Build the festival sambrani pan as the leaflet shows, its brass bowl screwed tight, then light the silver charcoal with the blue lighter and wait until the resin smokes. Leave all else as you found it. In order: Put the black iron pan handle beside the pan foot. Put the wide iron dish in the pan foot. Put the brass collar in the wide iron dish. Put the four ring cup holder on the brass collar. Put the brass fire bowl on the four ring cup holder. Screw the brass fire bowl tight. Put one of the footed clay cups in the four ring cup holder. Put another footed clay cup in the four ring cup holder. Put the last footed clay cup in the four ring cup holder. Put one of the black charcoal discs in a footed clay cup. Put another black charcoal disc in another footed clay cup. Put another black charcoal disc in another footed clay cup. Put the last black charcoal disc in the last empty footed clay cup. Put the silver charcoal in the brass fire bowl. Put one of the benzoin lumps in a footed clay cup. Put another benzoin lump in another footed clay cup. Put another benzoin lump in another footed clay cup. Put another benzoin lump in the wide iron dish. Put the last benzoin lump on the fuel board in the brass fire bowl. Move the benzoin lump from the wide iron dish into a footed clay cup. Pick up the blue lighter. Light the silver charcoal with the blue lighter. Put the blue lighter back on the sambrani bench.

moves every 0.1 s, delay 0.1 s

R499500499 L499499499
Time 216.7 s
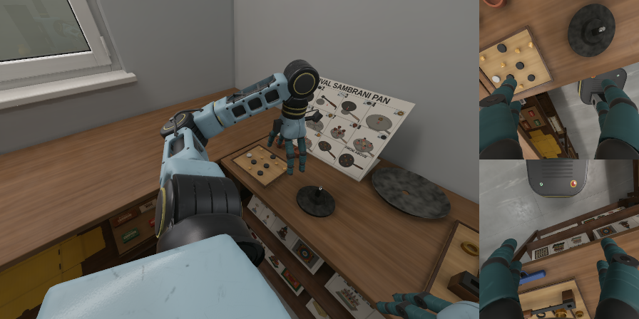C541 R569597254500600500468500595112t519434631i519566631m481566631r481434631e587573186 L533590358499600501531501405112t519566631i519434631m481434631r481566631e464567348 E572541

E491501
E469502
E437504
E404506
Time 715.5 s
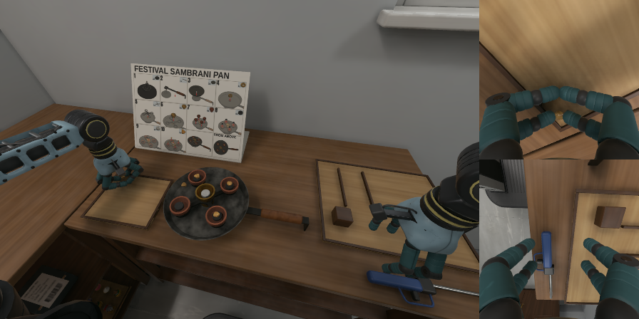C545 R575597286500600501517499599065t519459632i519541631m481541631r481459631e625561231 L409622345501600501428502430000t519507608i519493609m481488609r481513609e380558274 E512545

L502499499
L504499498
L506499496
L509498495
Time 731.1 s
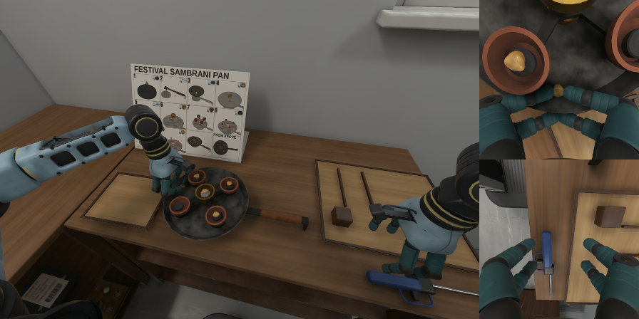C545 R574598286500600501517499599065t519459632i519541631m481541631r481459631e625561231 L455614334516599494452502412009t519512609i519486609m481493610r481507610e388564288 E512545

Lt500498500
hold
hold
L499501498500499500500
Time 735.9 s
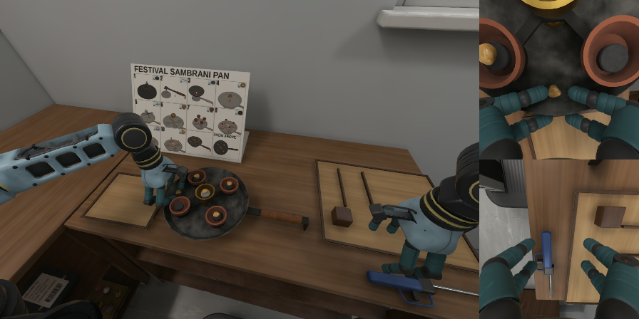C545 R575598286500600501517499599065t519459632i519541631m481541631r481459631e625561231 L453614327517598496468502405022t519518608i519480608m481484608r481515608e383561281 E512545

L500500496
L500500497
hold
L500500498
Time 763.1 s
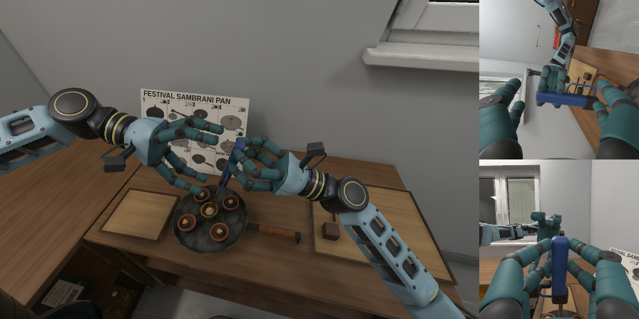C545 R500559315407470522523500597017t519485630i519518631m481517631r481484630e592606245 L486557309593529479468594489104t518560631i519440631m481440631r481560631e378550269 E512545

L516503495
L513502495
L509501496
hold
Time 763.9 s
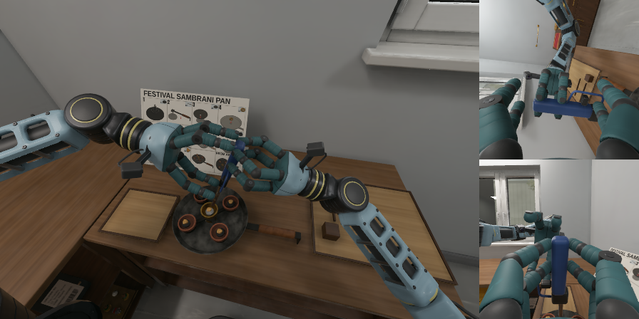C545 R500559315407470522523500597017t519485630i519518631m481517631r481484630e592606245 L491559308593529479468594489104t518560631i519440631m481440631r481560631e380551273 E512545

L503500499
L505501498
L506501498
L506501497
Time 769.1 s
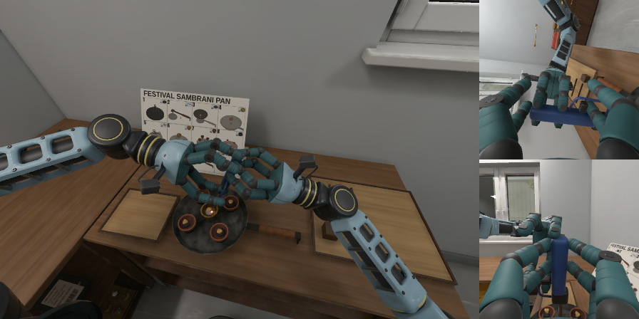C545 R499567316407470522523500597017t519485631i519518630m481516630r481483630e588609242 L495568308593529479468594489076t518546631i519454631m481451631r481547631e381553275 E512545

hold
Lm500521499
hold
hold
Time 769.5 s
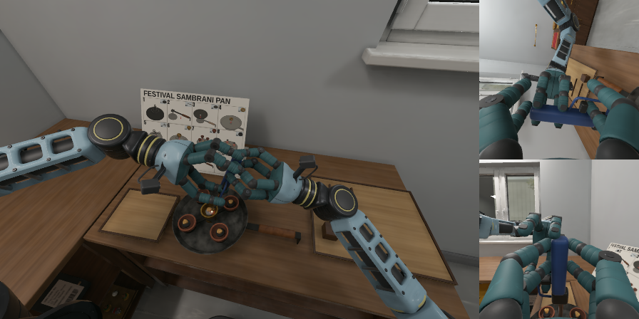C545 R499567316407470522523500597017t519485631i519518630m481516630r481483630e588609242 L495568308593530479468594489076t518546631i519454631m481452631r481547631e381553276 E512545

Lm500522499
hold
hold
Lm500523499
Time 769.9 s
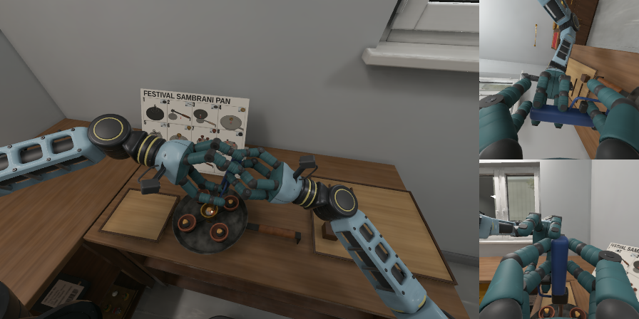C545 R499567316407470522523500597017t519485631i519518630m481516630r481483630e588609242 L495568308593530479468594489076t518546631i519454631m481452631r481547631e381553276 E512545

Lr500481499
hold
Lm500524498
Lr500480498
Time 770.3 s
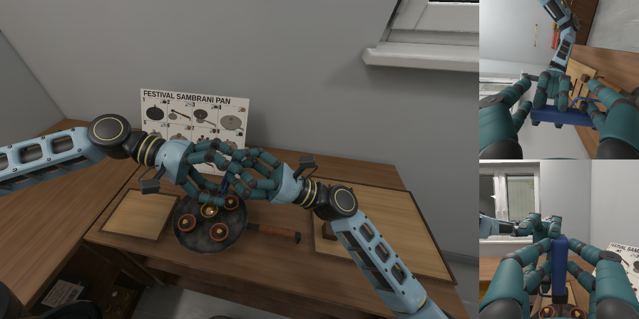C545 R499567316407470522523500597017t519485631i519518630m481516630r481483630e588609242 L495568308593530479468594489076t518546631i519454631m481452631r481547631e381553276 E512545

hold
Lm500524498
Lm500525498
hold
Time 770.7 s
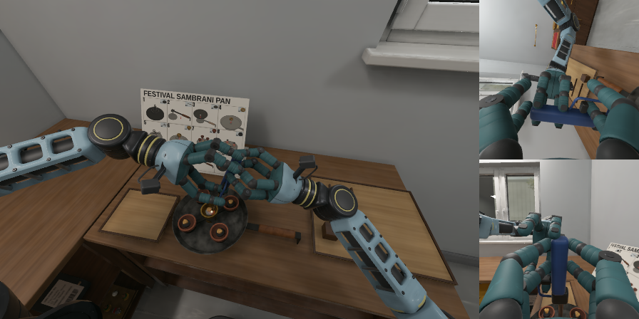C545 R499567316407470522523500597017t519485631i519518630m481516630r481483630e588609242 L495568308593529479468594489076t518546631i519454631m481452631r481547631e381553276 E512545

Lr500479499
hold
Lm500526498
hold
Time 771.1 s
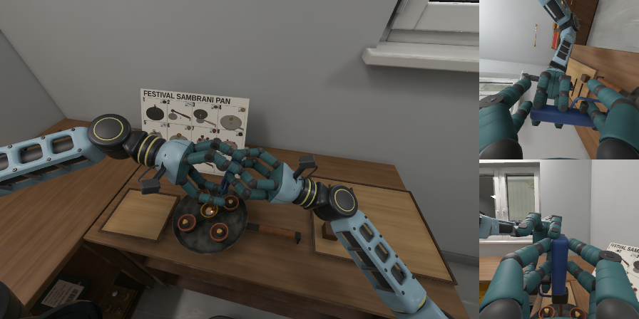C545 R499567316407470522523500597017t519485631i519518630m481516630r481483630e588609242 L495568308593529479468594489076t518546631i519454631m481452631r481547631e381553276 E512545

Lr500478499
hold
hold
Lm500527498
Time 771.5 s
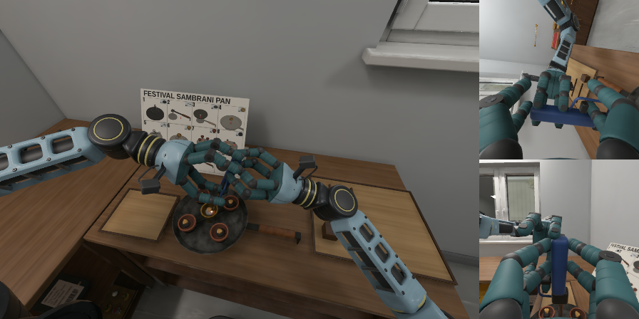C545 R499567316407470522523500597017t519485631i519518630m481516630r481483630e588609242 L495568308593529479468594489076t518546631i519454631m481452631r481547631e381553276 E512545

hold
hold
Lr500477500
Lm500528498
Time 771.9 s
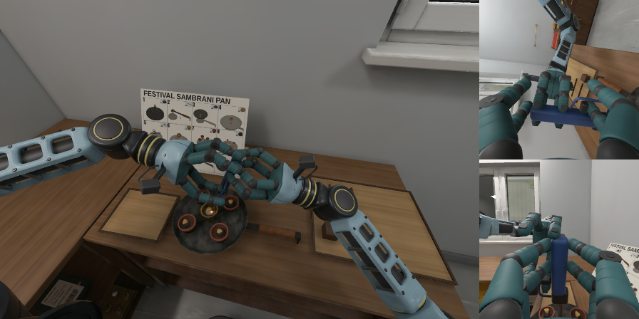C545 R499567316407470522523500597017t519485631i519518630m481516630r481483630e588609242 L495568308593529479468594489076t518546631i519454631m481452631r481547631e381553276 E512545

hold
hold
Lr500476499
hold
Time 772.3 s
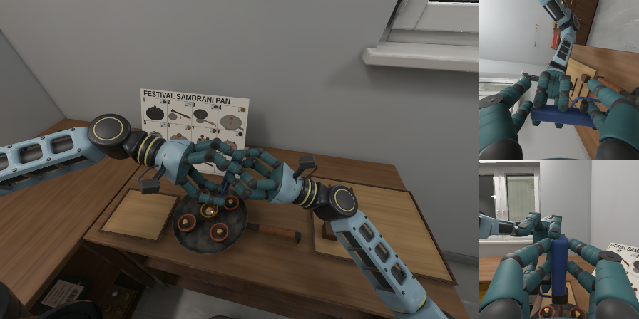C545 R499568316407470522523500597017t519485631i519518630m481516630r481483630e588609242 L495568308593530479468594489076t518546631i519454631m481453631r481548631e381553276 E512545

hold
Lm500529497r500476498
Lr500475498
hold
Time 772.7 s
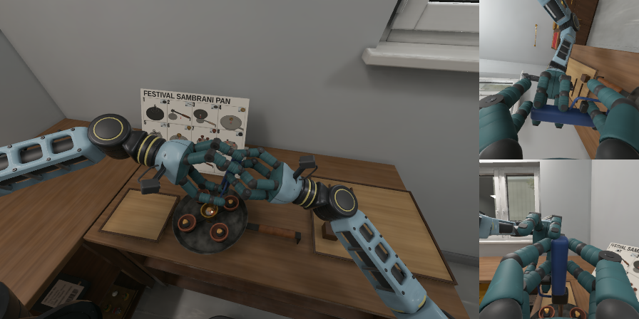C545 R499568316407470522523500597017t519485631i519518630m481516630r481483630e588609242 L495568308593530479468594489076t518546631i519454631m481453631r481547631e381553276 E512545

hold
hold
hold
Lm500530497r500474498
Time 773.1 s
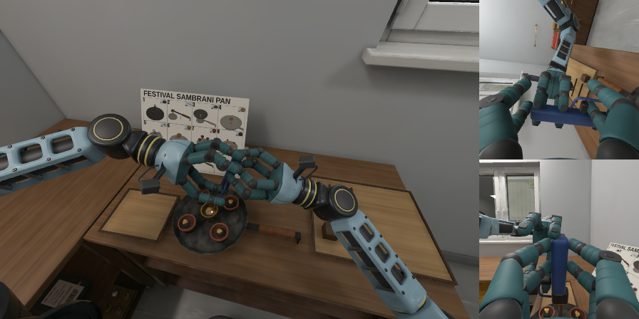C545 R499568316407470522523500597017t519485631i519518630m481516630r481483630e588609242 L495568308593530479468594489076t518546631i519454631m481453631r481547631e381553276 E512545

hold
Lr500474497
hold
hold
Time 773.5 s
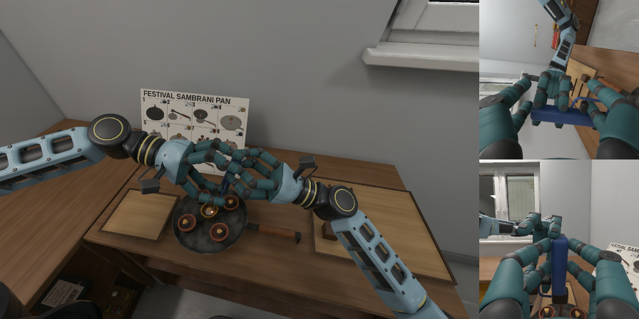C545 R499568316407470522523500597017t519485631i519518630m481516630r481483630e588609242 L495568308593530479468594489076t518546631i519454631m481453631r481547631e381553276 E512545

hold
Lm500531497
Lr500473498
hold
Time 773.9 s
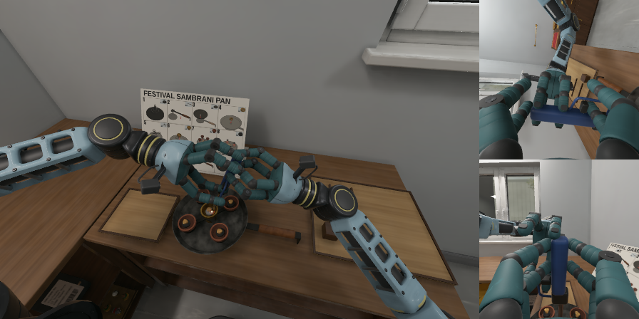C545 R499568316407470522523500597017t519485631i519518630m481516630r481483630e588609242 L495568308593529479468594489076t518546631i519454631m481453631r481547631e381553276 E512545

hold
hold
Lm500532497
Lr500473498
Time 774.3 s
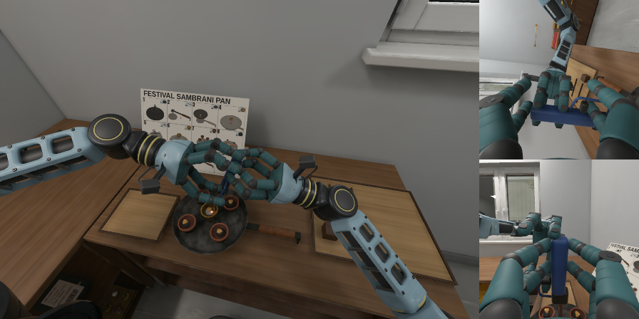C545 R499568316407470522523500597017t519485631i519518630m481516630r481483630e588609242 L495568308593529479468594489076t518546631i519454631m481453631r481547631e381553276 E512545

Lr500472497
Lm500532496
hold
hold
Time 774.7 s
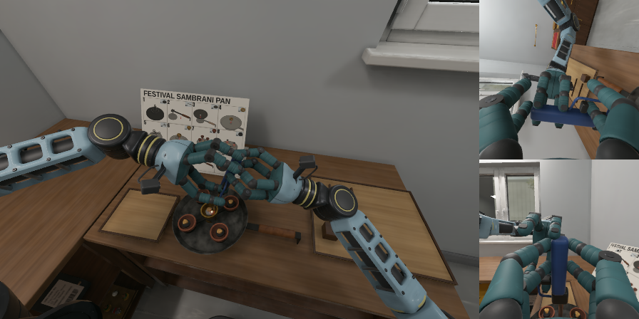C545 R499568316407470522523500597017t519485631i519518630m481516630r481483630e588609242 L495568308593529479468594489076t518546631i519454631m481453631r481547631e381553276 E512545

Lm500533496
hold
Lr500471497
hold
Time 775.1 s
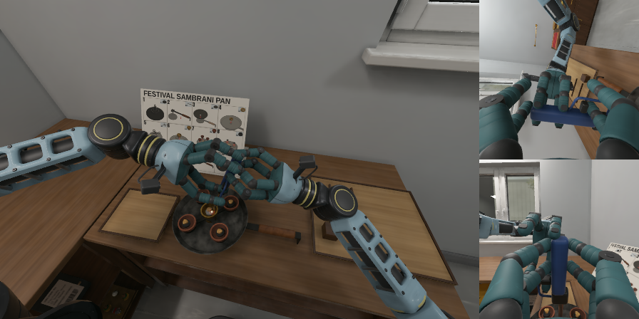C545 R499568316407470522523500597017t519485631i519518630m481516630r481483630e588609242 L495568308593529479468594489076t518546631i519454631m481453631r481547631e381553276 E512545

hold
hold
Lm500534496
hold
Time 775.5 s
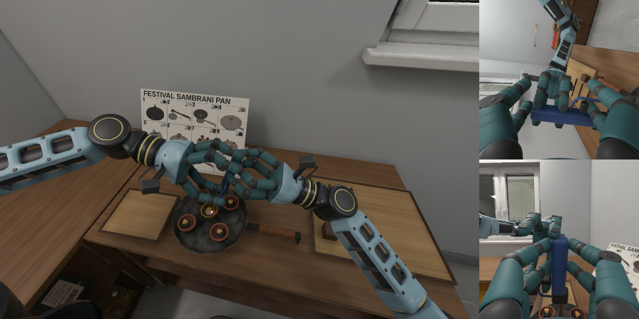C545 R499568316407470522523500597017t519485631i519518630m481516630r481483630e588609242 L495568308593529479468594489076t518546631i519454631m481453631r481547631e381553276 E512545

hold
Lr500470497
hold
hold
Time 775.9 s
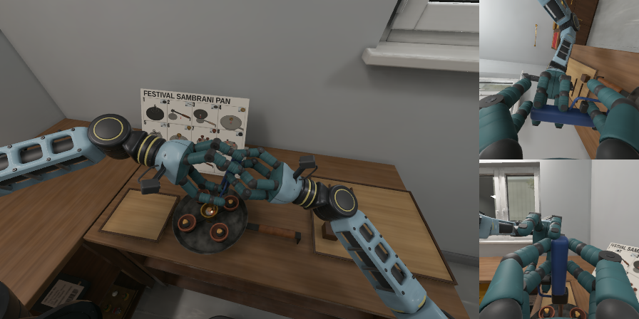C545 R499568316407470522523500597017t519485631i519518630m481516630r481483630e588609242 L495568308593529479468594489076t518546631i519454631m481453631r481547631e381553276 E512545

Rt499524489i501460473m501460471r501539473
Lm500535495
hold
Lr500469497
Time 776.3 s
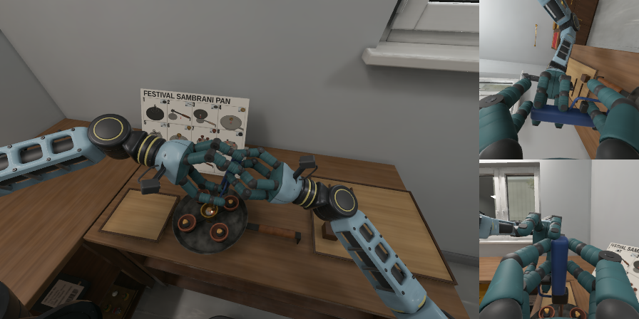C545 R499567316407470522523500597017t518484631i519518630m481516630r481483630e588609242 L495568308593529479468594489076t518546631i519454631m481453631r481547631e381553275 E512545

hold
hold
hold
hold
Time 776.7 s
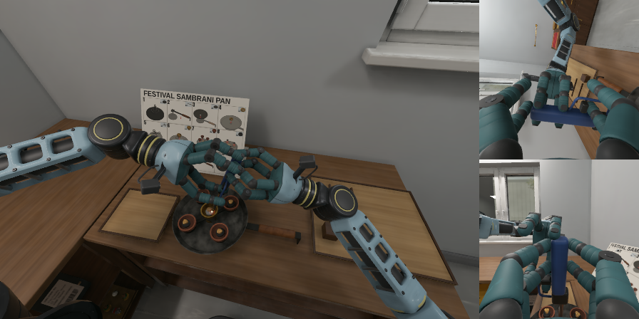C545 R499567316407470522523500597017t518484631i519518630m481516630r481483630e588609242 L495568308593529479468594489076t518546631i519454631m481453631r481547631e381553275 E512545

Lm500536495
hold
Lr500468497
hold
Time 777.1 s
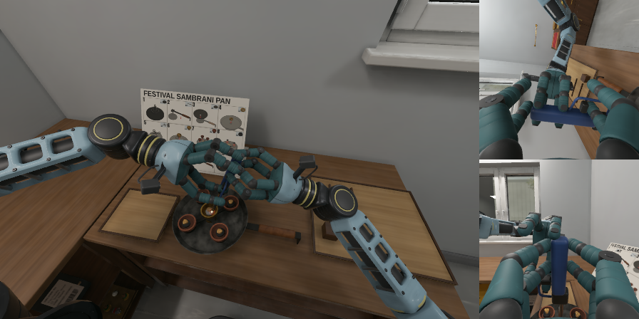C545 R499568316407470522523500597017t518484631i519518630m481516630r481483630e588609242 L495568308593529479468594489076t518546631i519454631m481453631r481547631e381553275 E512545

hold
Lr500468496
Lm500536494
Lr500467496
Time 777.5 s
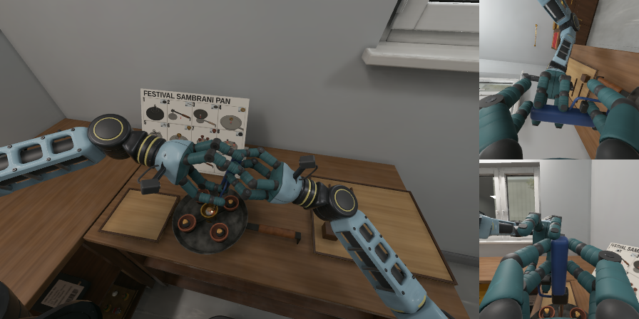C545 R499568316407470522523500597017t518484631i519518630m481516630r481483630e588609242 L495568308593529479468594489076t518546631i519454631m481453631r481547631e381553275 E512545

Lm500537494
hold
hold
hold
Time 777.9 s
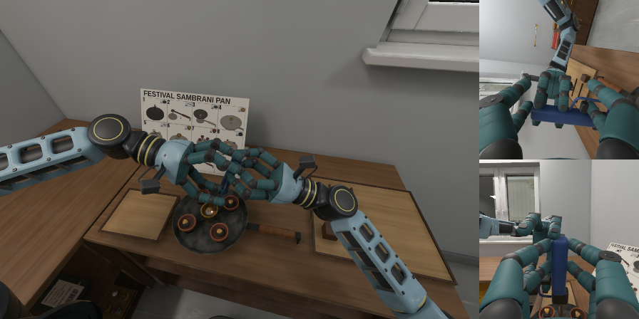C545 R499568316407470522523500597017t518484631i519518630m481516630r481483630e588609242 L495568308593529479468594489076t518546631i519454631m481453631r481547631e381553275 E512545

hold
hold
Lr500466496
hold
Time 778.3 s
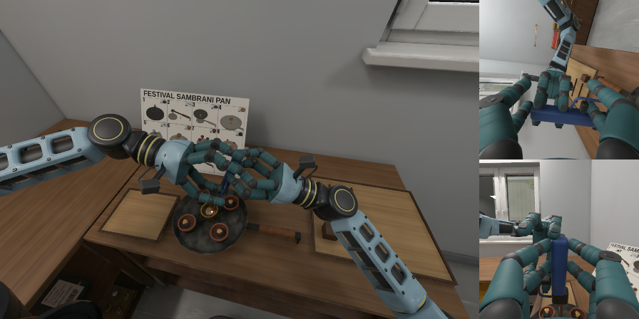C545 R499568316407470522523500597017t518484631i519518630m481516630r481483630e588609242 L495568308593529479468594489076t518546631i519454631m481453631r481547631e381553275 E512545

Lm500538494
hold
Lr500466495
hold
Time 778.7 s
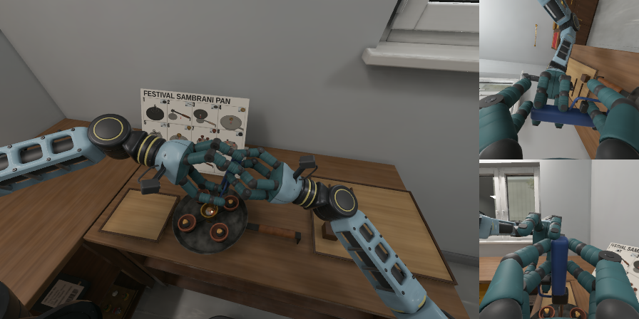C545 R499568316407470522523500597017t518484631i519518630m481516630r481483630e588609242 L495568308593529479468594489076t518546631i519454631m481453631r481547631e381553275 E512545

Lr500465495
hold
hold
hold
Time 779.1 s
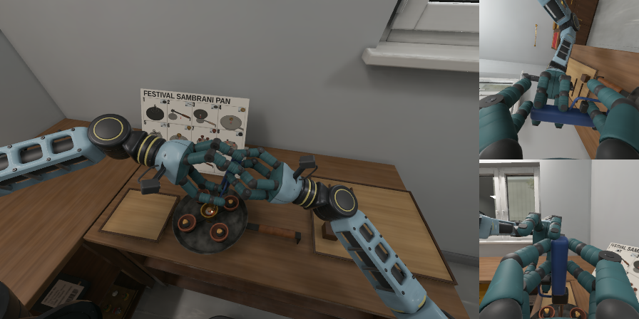C545 R499568316407470522523500597017t518484631i519518630m481516630r481483630e588609242 L495568308593529479468594489076t518546631i519454631m481453631r481547631e381553275 E512545

hold
hold
hold
Lr500464495
